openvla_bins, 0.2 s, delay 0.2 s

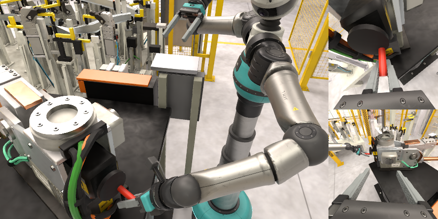R 38 -260 885, -54 81 -21, -73 -33 59, 80. L -108 258 697, -69 35 63, 61 -19 77, 18. Camera 828, 1 -78 -63

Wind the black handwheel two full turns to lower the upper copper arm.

128 128 128 128 128 128 255 130 118 122 128 128 128 44
